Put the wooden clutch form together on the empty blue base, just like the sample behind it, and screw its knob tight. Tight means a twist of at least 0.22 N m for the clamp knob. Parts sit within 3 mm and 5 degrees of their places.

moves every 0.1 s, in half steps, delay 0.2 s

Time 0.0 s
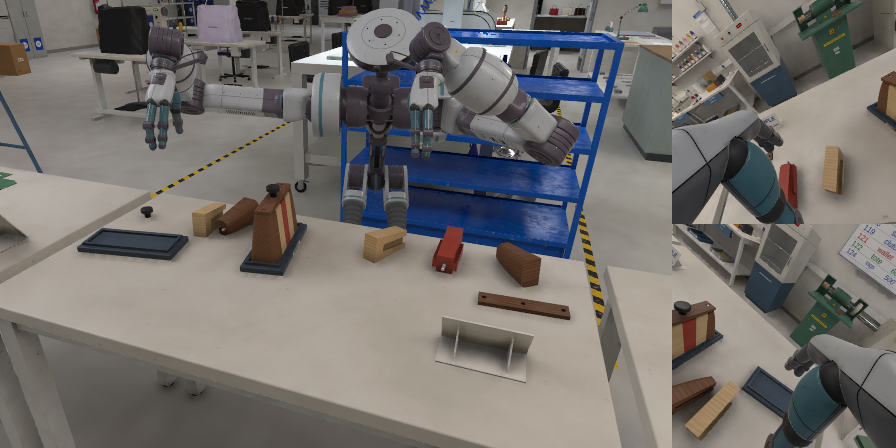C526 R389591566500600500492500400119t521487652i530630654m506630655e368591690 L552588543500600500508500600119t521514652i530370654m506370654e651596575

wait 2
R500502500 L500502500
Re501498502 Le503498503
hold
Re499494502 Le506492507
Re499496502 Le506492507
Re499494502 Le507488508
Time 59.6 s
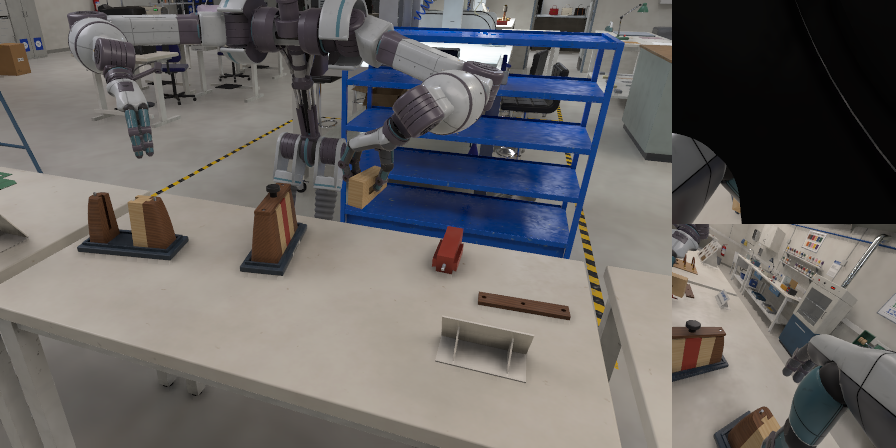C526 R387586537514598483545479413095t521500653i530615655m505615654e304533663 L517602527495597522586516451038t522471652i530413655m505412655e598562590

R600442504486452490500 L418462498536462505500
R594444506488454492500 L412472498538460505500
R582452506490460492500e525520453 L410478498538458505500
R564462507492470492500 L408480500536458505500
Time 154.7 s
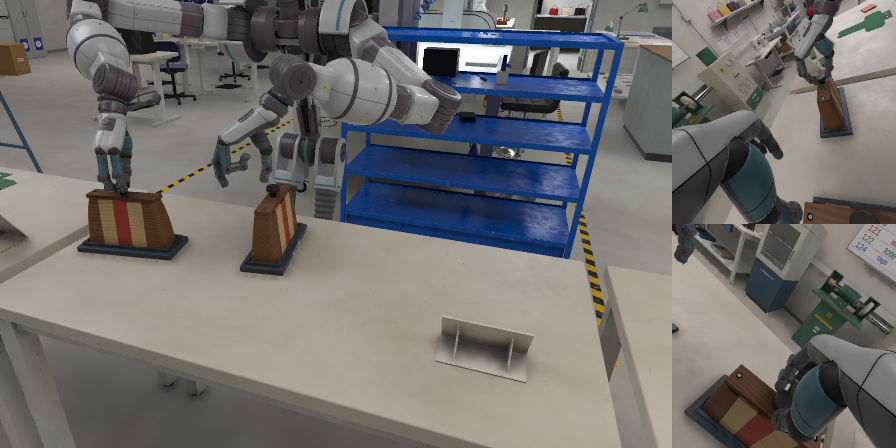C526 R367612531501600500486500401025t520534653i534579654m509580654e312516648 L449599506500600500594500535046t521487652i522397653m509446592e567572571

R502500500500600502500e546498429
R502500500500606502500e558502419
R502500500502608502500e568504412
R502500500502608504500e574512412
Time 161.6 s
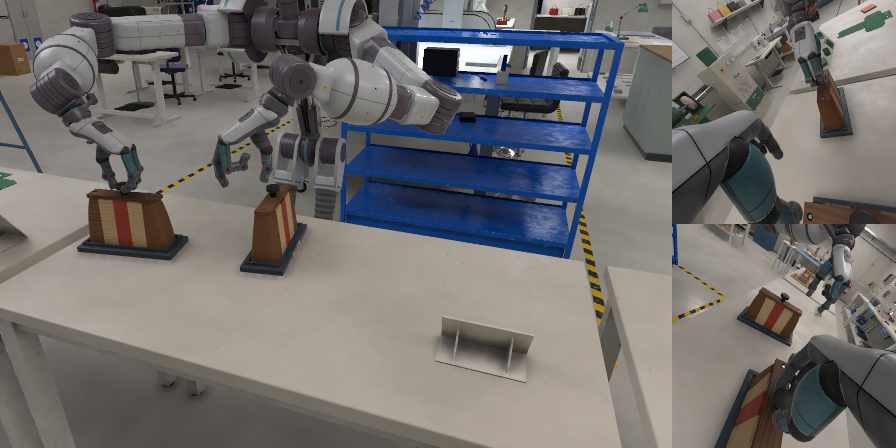C526 R367612530499600501589502454025t520535653i533581654m508579654e313532645 L449599506500600500594500535046t521487652i522397653m509446592e567573571

R502502502498558500500
R502502502498554500500
R504500502498552500500
R504502502498550500500
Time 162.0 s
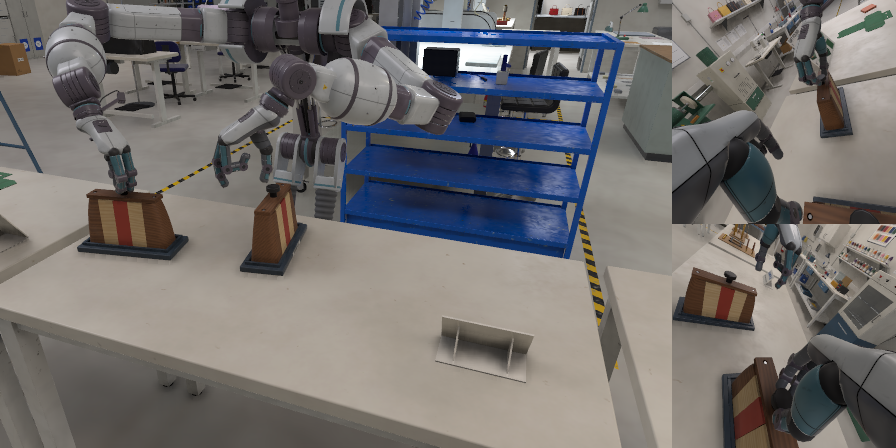C526 R367612530500600501559501419025t520535653i533581654m508579654e311520650 L449599506500600500594500535046t521487652i522397653m509446592e567573571

R502502502500548500500e514450494
R502502502500548500500e504486500
R502502502500548502500e498506500
R502502502500550502500e500508496
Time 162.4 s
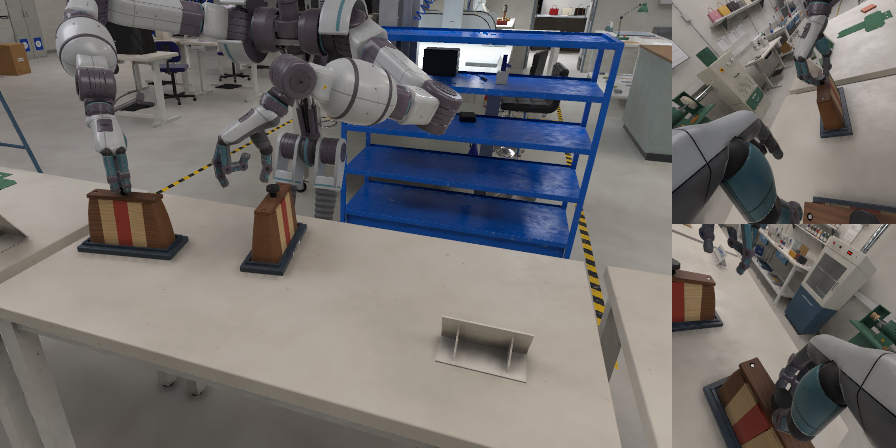C526 R367612530500600500532500405025t520535653i533581654m508579654e313511649 L449599506500600500594500535046t521487652i522397653m509446592e567573571

R502502500500558502500e506508486
R502502500498568502500e514506478
R502502500498574502500e521504466
R504502500500570502500e525502457
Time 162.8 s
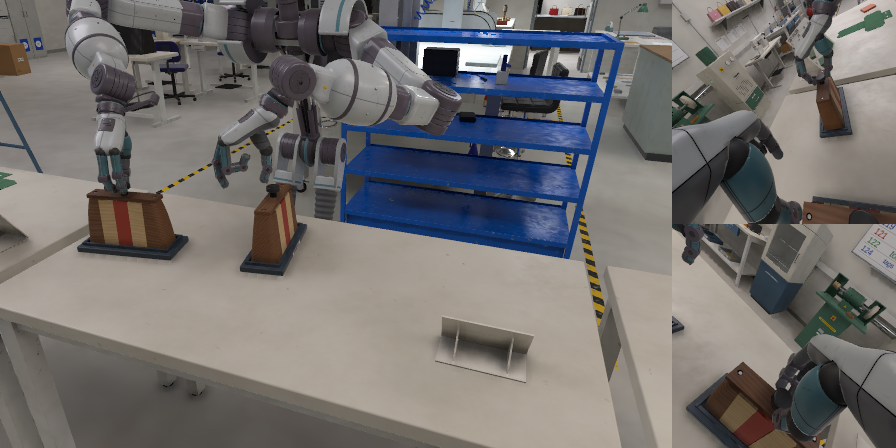C526 R367612531501600501489501401025t520535653i533582654m508579654e314513647 L449599506500600500594500535046t521487652i522397653m509446592e567573571

R502502500500566502500e529502453
R502502498500564502500e533500451
R502500498500564502500e539498449
R502500500502562502500e543500447
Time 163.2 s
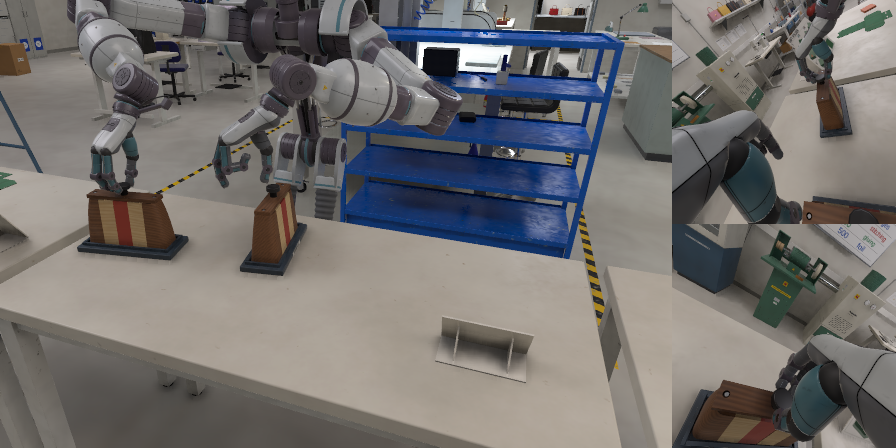C526 R367612531501600500444500417024t520535653i533582654m508578654e319513639 L449599506500600500594500535046t521487652i522397653m509446592e567573570

R502500500502562502500e543504447
R502500498502564502500e545506447
R502500498502564502500e545510447
R500500498502564502500e545510451
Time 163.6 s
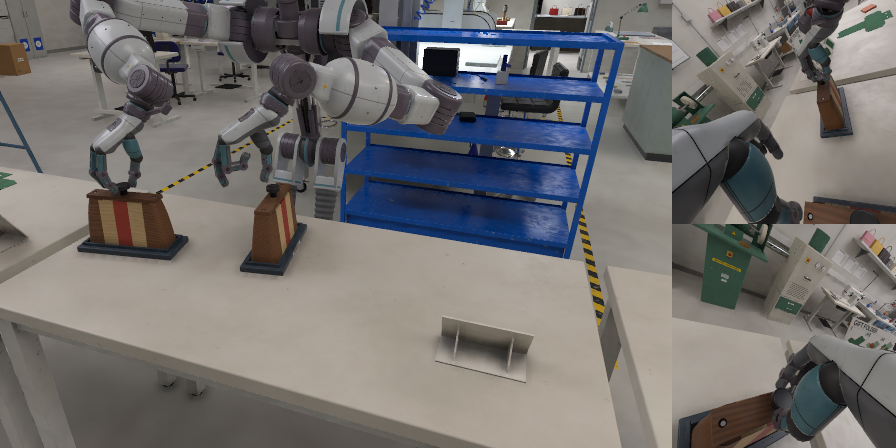C526 R367612531501600499414501449024t520535653i533582654m508578654e326514630 L449599506500600500594500535046t521487652i522397653m509446592e567573571

R500500500502562502500e543514453
R500498500502564502500e541518457
R500500500502564502500e539522459
R500498500502564502500e539522463
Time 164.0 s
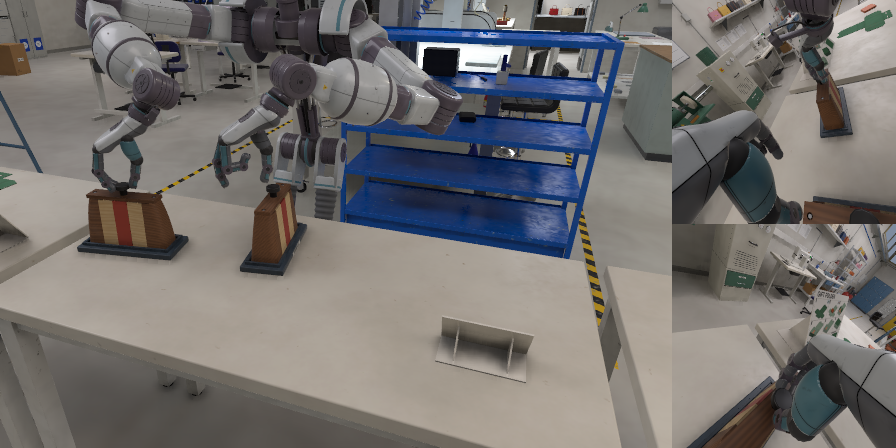C526 R367612531501600499400501490024t519535653i534581654m508579654e334517621 L449599506500600500594500535046t521487652i522397653m509446592e567573571

R500500500502560502500e535522467
R500500500502540502500
R500500502t511525493m500489495
R500498502500504500500
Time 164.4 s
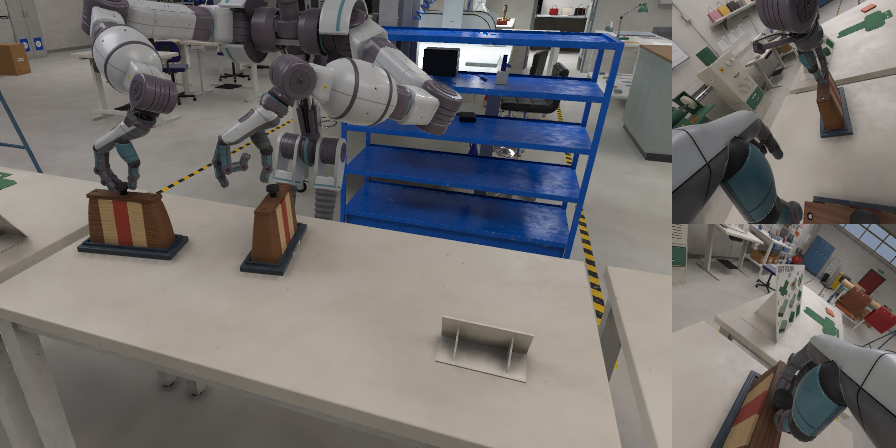C526 R367612531500600500405500532024t515536652i534580654m508579654e340521615 L449599506500600500594500535046t521487652i522397653m509446592e567573571

R500500500500500500500
R500500500t513525493m500488495
R500500500500500500500 L500502500
hold
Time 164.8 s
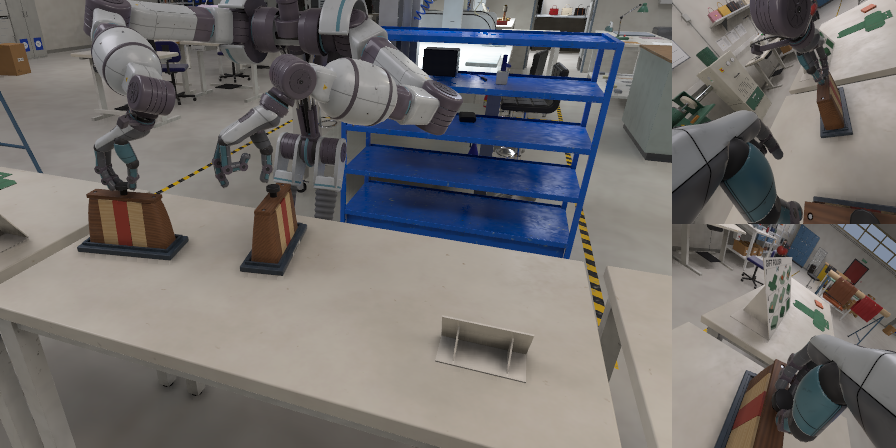C526 R367612531500600500406500534024t515536652i534580654m509580654e341521615 L449599506500600500594500535046t521487652i522397653m509446592e567573571

Rt514525492
Rt508515496i499492498m499493497
R498496502t501503500i500499500m500499500
Rt499500500i500501500m500501500
R498494500t500499500
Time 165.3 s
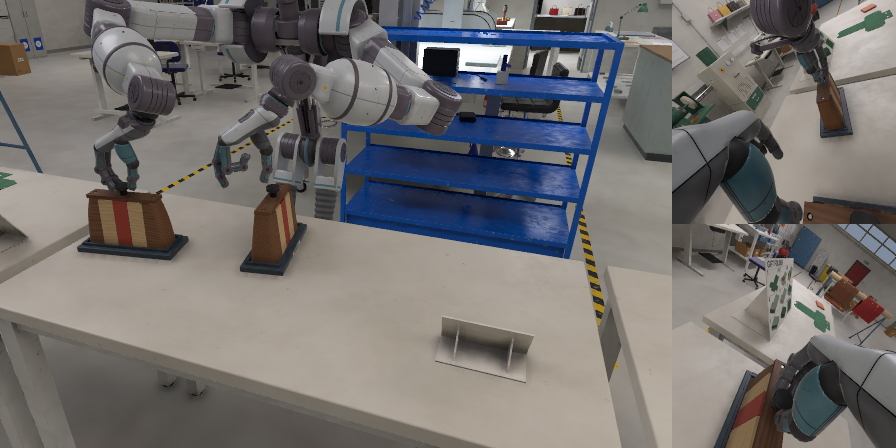C526 R367612531500600500406500533025t516535652i534580654m509580654e340521615 L449599506500600500594500535046t521487652i522397653m509446592e567573571

R500492500i499501500m500501500
R500484502t501500500i500501500m500501500
R498470504t501497500i500504500m500504500
R494450506t503492500i500508500m500508500
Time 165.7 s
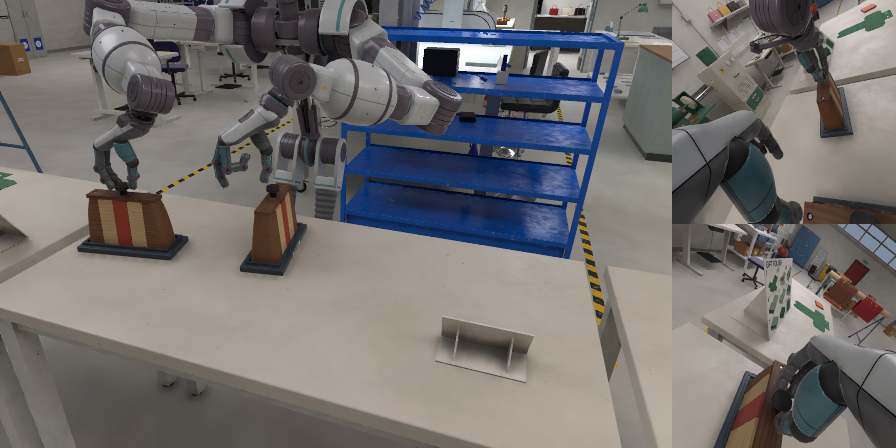C526 R367611531500600500406500534028t515533653i534582654m509581654e340520615 L449599506500600500594500535046t521487652i522397653m509446592e567573571

R484434516t504490500i500512500m500511500e482460522
R473430535t504489500i500513500m500512500e469452539
R463434553t503489500i500512500m500512500e465432551
R457446567t502489500i500512500m500512500e459434559
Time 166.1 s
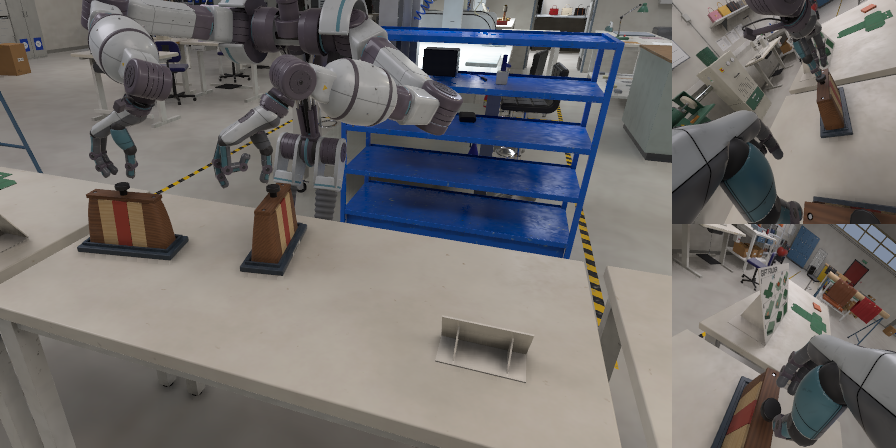C526 R365600533500600500406500534046t519525653i534592654m509590654e336513620 L449599506500600500594500535046t521487652i522397653m509446592e567573571

R459458567t501488500i500511500m500511500e457450559
R467474553m500508500
R477482531
R490490512
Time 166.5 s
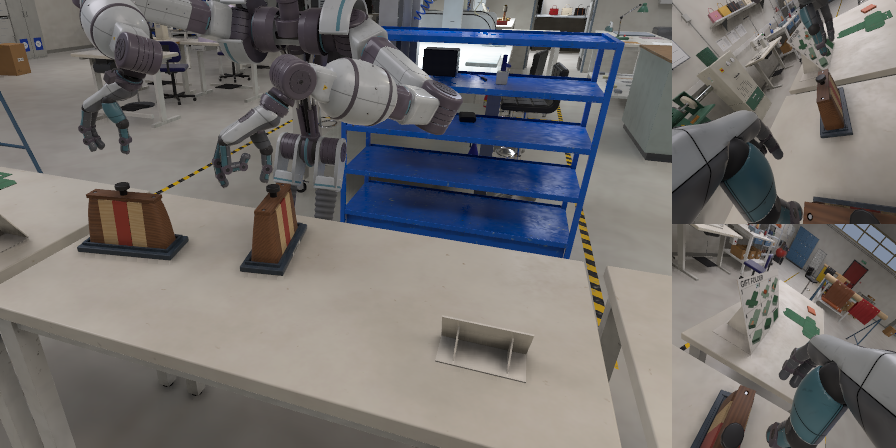C526 R357590546500600499406500534074t521511653i534607654m509605654e328503632 L449599507500600500594500535046t521487652i522397653m509446592e567573571

hold
R502502500
hold
hold
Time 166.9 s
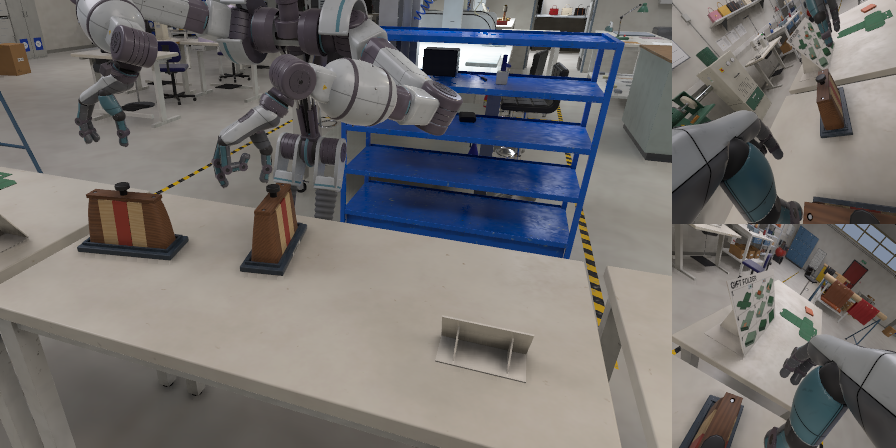C526 R355588549500600500406500534080t521508653i534609654m509608654e326502633 L449599506500600500594500535046t521487652i522397653m509446592e567573571

hold
hold
hold
hold
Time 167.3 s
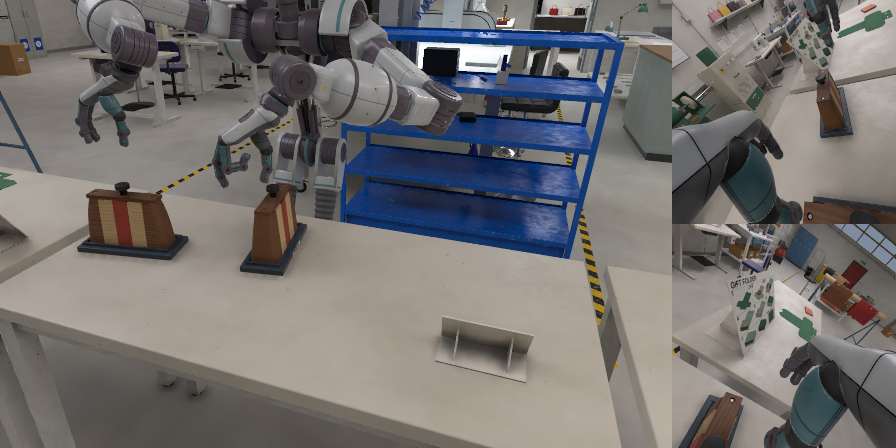C526 R355588549500600500406500534080t521508653i534609654m509608654e326502633 L449599506500600500594500535046t521487652i522397653m509446592e567573571

hold
hold
hold
hold
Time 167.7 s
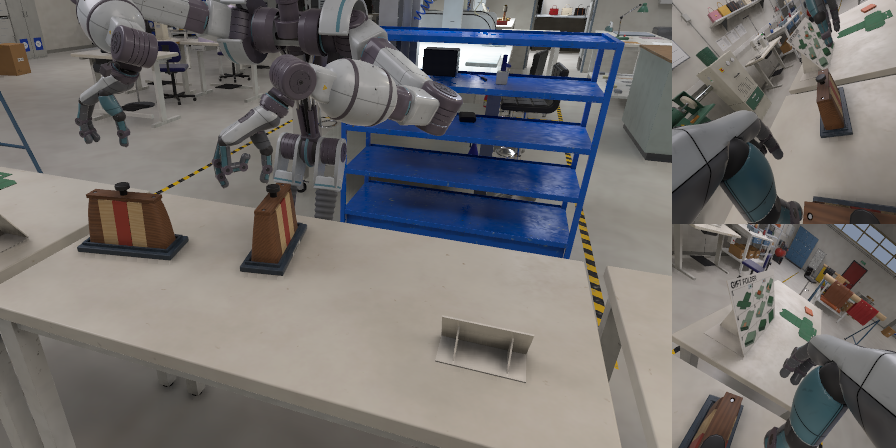C526 R355588549500600500406500534080t521508653i534609654m509608654e326502633 L449599506500600500594500535046t521487652i522397653m509446592e567573571

hold
hold
hold
hold
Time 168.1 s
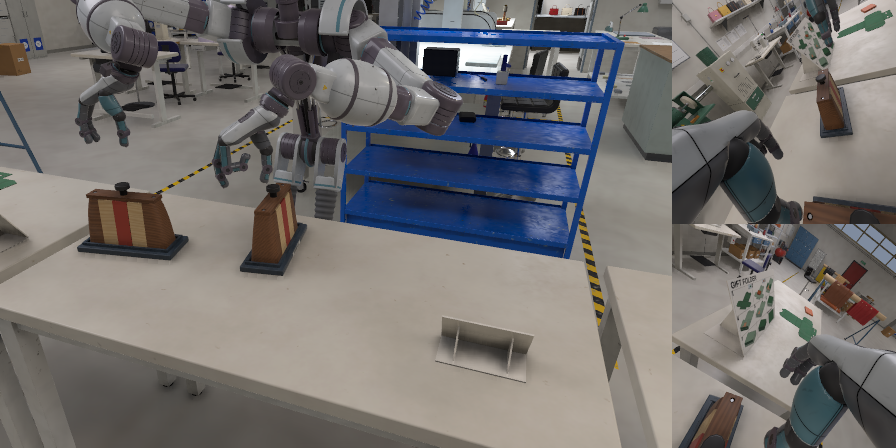C526 R355588549500600500406500534080t521508653i534609654m509608654e326502633 L449599506500600500594500535046t521487652i522397653m509446592e567573571

done
